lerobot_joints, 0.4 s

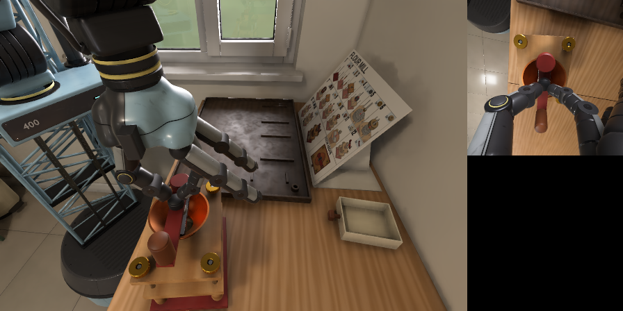R joints -6 25 -10 104 6 51 -45, 696 -17 1097, 1 1 -100, 79 62 2, 7, tips 0 -16 176, 30 124 157, 0 14 178, -30 122 159. Torso joints 554. Camera 912 -141 1364, -46 60 -66, 81 59 -3
{"j1.pos": -6.0, "j2.pos": 24.8, "j3.pos": -9.9, "j4.pos": 104.4, "j5.pos": 6.2, "j6.pos": 50.5, "j7.pos": -45.1, "grip.pos": 5, "thumb_x.pos": 0.0, "thumb_y.pos": -16.4, "thumb_z.pos": 175.7, "index_x.pos": 30.3, "index_y.pos": 124.0, "index_z.pos": 157.3, "middle_x.pos": 0.0, "middle_y.pos": 14.0, "middle_z.pos": 178.1, "ring_x.pos": -30.3, "ring_y.pos": 122.1, "ring_z.pos": 159.4, "t1.pos": 553.6}

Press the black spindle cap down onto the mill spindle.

{"j1.pos": -6.7, "j2.pos": 25.2, "j3.pos": -10.8, "j4.pos": 104.7, "j5.pos": 6.9, "j6.pos": 49.9, "j7.pos": -45.7, "grip.pos": 5, "thumb_x.pos": 0.0, "thumb_y.pos": -16.6, "thumb_z.pos": 176.1, "index_x.pos": 30.3, "index_y.pos": 124.8, "index_z.pos": 157.6, "middle_x.pos": 0.0, "middle_y.pos": 14.7, "middle_z.pos": 178.2, "ring_x.pos": -30.3, "ring_y.pos": 125.3, "ring_z.pos": 156.2, "t1.pos": 554.3}
